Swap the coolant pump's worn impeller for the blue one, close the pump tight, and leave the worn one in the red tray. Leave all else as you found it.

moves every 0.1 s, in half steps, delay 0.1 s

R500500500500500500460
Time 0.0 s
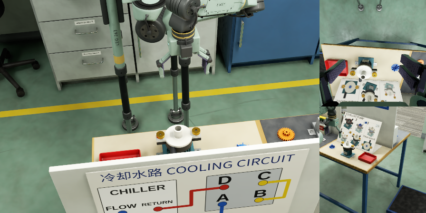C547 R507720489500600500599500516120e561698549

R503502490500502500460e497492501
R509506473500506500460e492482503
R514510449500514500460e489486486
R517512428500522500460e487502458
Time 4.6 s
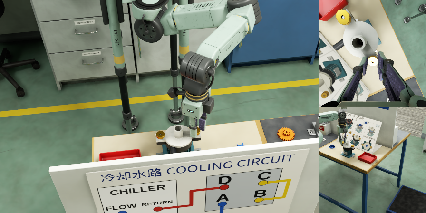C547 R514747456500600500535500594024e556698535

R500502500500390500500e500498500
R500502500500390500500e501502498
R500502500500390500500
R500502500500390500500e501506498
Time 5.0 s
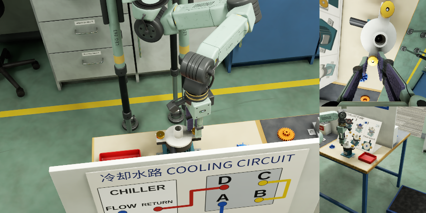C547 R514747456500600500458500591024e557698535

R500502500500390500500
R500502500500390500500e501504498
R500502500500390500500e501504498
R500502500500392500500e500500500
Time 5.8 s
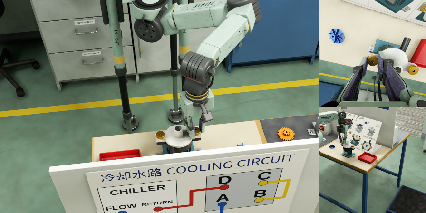C547 R515747456500600500409500458024e556698536

R498502499500388500500e501506498
R498502499500388500500e500500500
R498502499500392500500e502506496
R498502499500392500500e503504499
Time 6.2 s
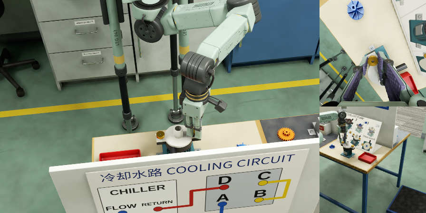C547 R515747456500600500467500405024e556698536

R498502499500398500500
R498502499500434500500
R498502499500474500500
hold
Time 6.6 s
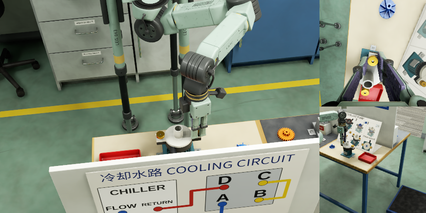C547 R514747457500600500533500406024e556697536

hold
R498502499500502500515
R498502499500504500509
R498502499500510500500
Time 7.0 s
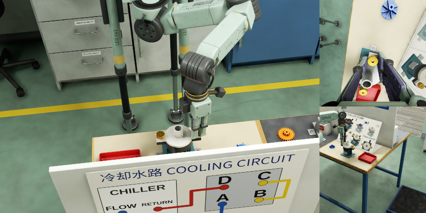C547 R514747457500600500535500406024e556696536

R500500500500520500500
R500500500500552500500
R500500500500586500500
R500500500500606500500e511540487
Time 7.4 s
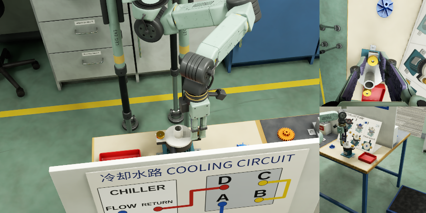C547 R514747456500600500517500401033e556698535

R500500500500610500500
R500502500500610500500
R500500500500610500500
R500500500500610500500e501506498
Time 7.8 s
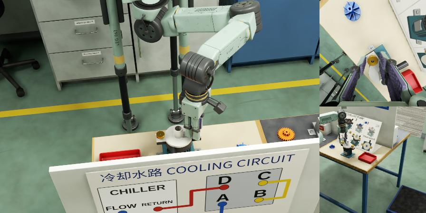C547 R514747456500600500443500418033e558706533

R500500500500610500500
R502500501500612500500e501504498
R500502500500610500500e499492502
R500500500500610500500
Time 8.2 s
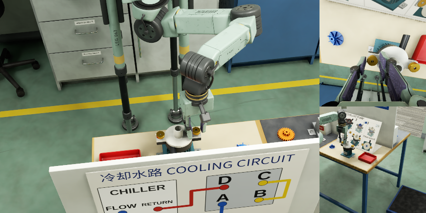C547 R514747457500600500401500483033e559708532

R500498500500612500500e499496502
R500500500500610500500e499496502
R500500500500610500500
R498502499500610500500e501504498
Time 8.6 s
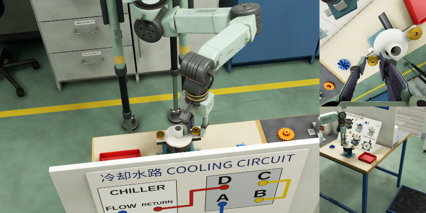C547 R514747457500600500419500559033e558706533

R501502498500610500500e499496502
R500498500500612500500
R500498500500610500500e499496502
R500500500500610500500
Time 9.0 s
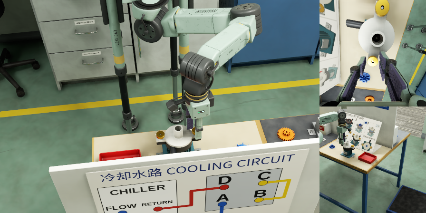C547 R514747456500600500486500599033e559708532

R500500500500612500500e500500500
R500502500500610500500e499494502
R502500501500610500500
R500500500500612500500e501498503
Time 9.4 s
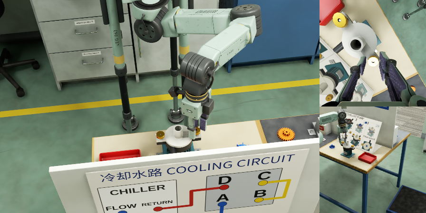C547 R514747456500600500560500580033e558707532

R500502500500610500500e499496502
R500500500500612500500
R500498500500604500500
R501500498500566500500
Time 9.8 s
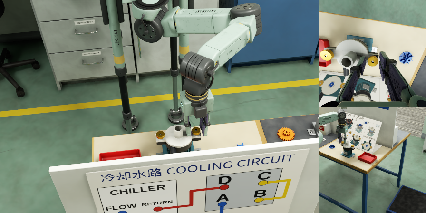C547 R514747457500600500599500512033e559708532

R500500500500528500500
hold
hold
R500500500500498500481
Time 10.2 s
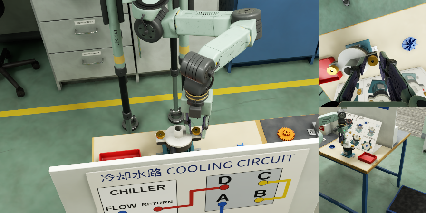C547 R514747456500600500598500483033e559710531

hold
R500500500500492500500
R500500500500482500500
R500500500500448500500
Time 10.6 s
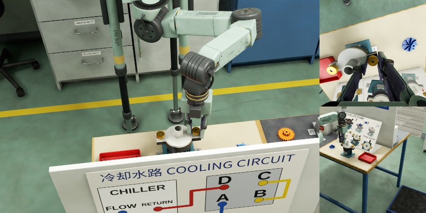C547 R514747456500600500599500485025e559710531

R500500500500412500500
R500500500500392500500e494464513
R500500500500390500500
R500500500501390498500
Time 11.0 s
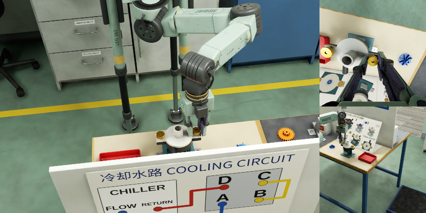C547 R514747456500600500593500538024e558706533

R500500500501390498500
R500500500500390500500
R500500500500390500500e496490503
R500500500500388500500
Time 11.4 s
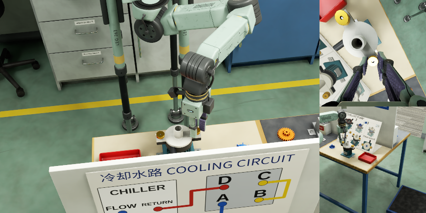C547 R514747456500600500538500593024e557699535

R500500500500386500500e502506496
R500500500500388500500
R500498500500390500500e501504498
R500500500500390500500e501504498
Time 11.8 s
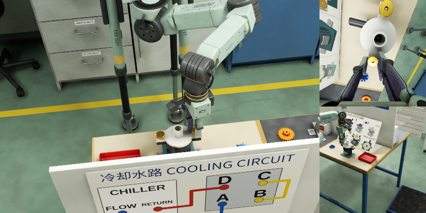C547 R514747456500600500460500592024e556698536

R500500500500390500500e500500500
R498500499500388500500e500500500
R498500499500390500500
R498500499500390500500e501502498
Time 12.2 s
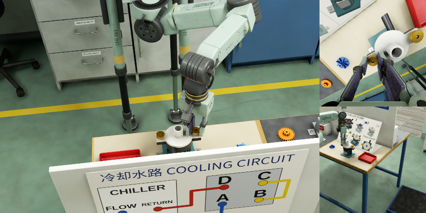C547 R514747456500600500406500535024e556698535

R498500499500390500500e500500500
R498500499500390500500e501504498
R498500499500390500500e500500500
R498500499500388500500e503506499
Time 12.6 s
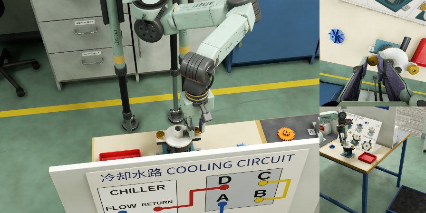C547 R514747456500600500409500459024e556698535

R498500499500392500500e502504501
R498500499500390500500e499498502
R498500499500388500500e502502501
R500500500500388500500
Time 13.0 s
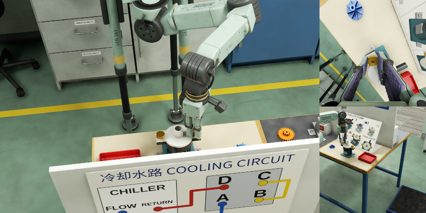C547 R514747457500600500466500406024e556698535

R500500500500396500500e496490503
R500500500500434500500
hold
hold
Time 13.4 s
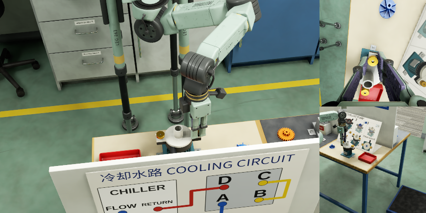C547 R514747457500600500533500405024e556697536

R500500500500500500500
R500500500500500500515
R500500500500502500509
hold
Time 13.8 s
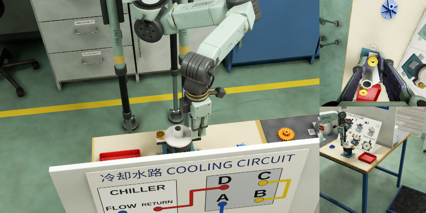C547 R514747457500600500534500406026e556697536

R501500498500506500500
R501500498500518500500
R498500499500552500500e506522492
R497500501500588500500
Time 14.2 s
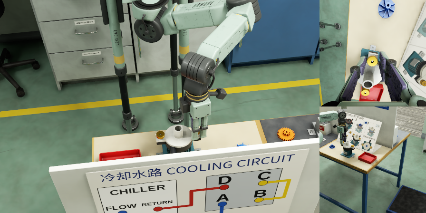C547 R515747456500600500524500403033e556698536

R498500499500606500500
R500500500500610500500
R500502500500610500500
R500502500500612500500
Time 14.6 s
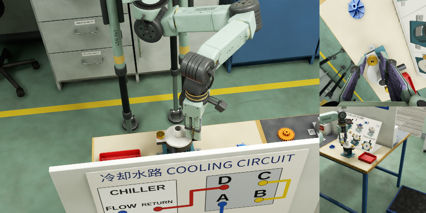C547 R514747456500600500452500413033e558704533

R500502500500610500500e501504498
R500500500500610500500
R500498500500610500500e499496502
R500500500500608500500e499496502
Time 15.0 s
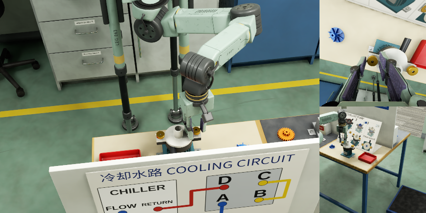C547 R514747456500600500403500474033e558707532

R500500500500610500500
R499500502500612500500e501498503
R500502500500612500500e501498503
R500500500500610500500
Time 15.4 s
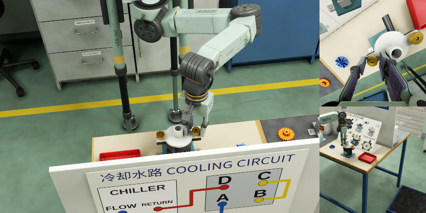C547 R514747456500600500414500551033e558707532

R500500500499610502500e500500500
R502500501500610500500
R502498501500610500500e500500500
R500500500500612500500e499494502
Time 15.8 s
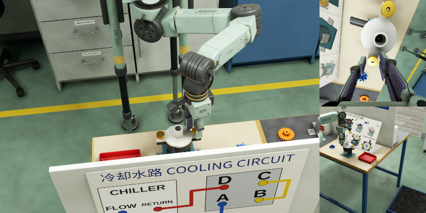C547 R514747457500600500476500597033e559707532

R501500498500610500500
R500500500500608500500e499496502
R500502500500610500500e499494502
R499498502500610500500
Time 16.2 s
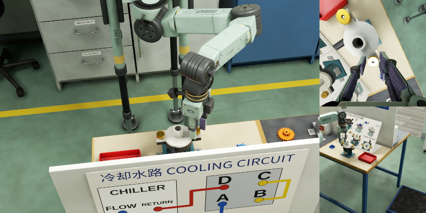C547 R514747456500600500552500585033e558707532

R499498502500610500500e500500500
R500502500500610500500e499496502
R500500500500610500500
R500500500500606500500
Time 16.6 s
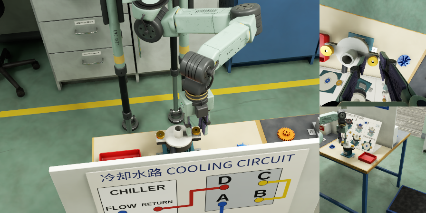C547 R514747457500600500597500522033e558707533

R501500498500566500500
R498500499500526500500
R500500500
hold
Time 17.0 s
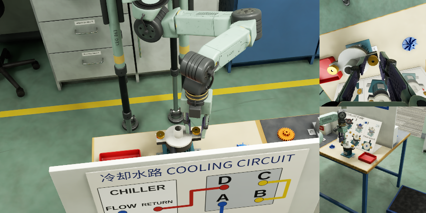C547 R514747456500600500598500483033e559710531

R500500500500500500481
R500500500500498500500
R500500500500496500500
R500500500500492500500
R500500500500482500500
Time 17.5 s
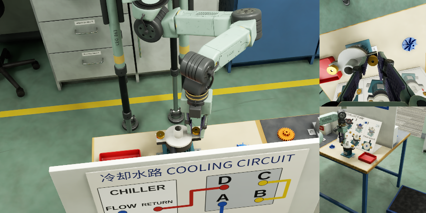C547 R514747456500600500599500484025e559710531

R500500500500448500500
R500500500500412500500
R500500500500394500500
R500500500500392500500
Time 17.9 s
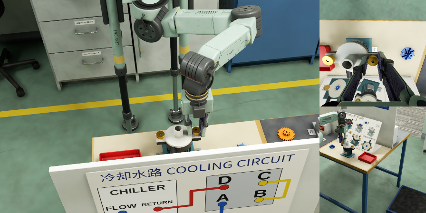C547 R514747456500600500598500519024e559708532

R500500500500392500500e490462511
R500500500500390500500
R498500499500388500500
R498500499500388500500e494482504
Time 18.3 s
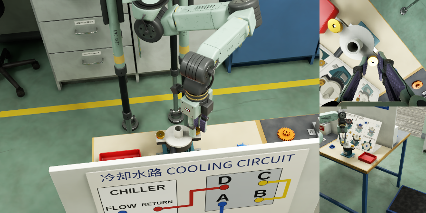C547 R514747456500600500556500583024e557701535

R498500499500390500500e497494501
R498500499500388500500e501504498
R500500500500390500500e501504498
R500500500500388500500e500498500
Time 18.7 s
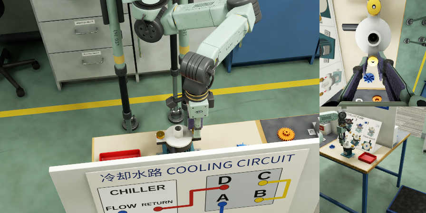C547 R514747456500600500480500598024e556698535

R498500499500390500500e501502498
R498500499500388500500
R498500499500388500500e501504498
R500500500500388500500
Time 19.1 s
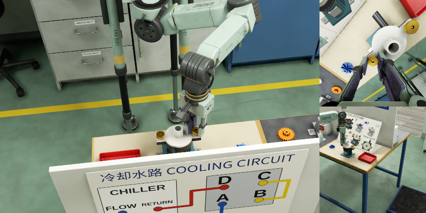C547 R514747456500600500416500554024e556698535

R500500500500388500500e501504498
R498500499500390500500e501504498
R498500499500390500500e500500500
R498500499500388500500e500500500
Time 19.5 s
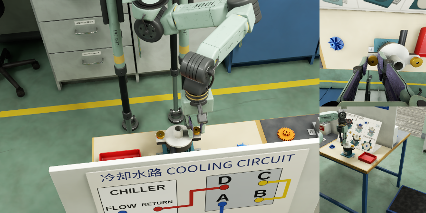C547 R514747456500600500403500478024e556698535

R498500499500388500500e500500500
R498500499500390500500e503508499
R498500499500388500500
R498500499500392500500e501504498
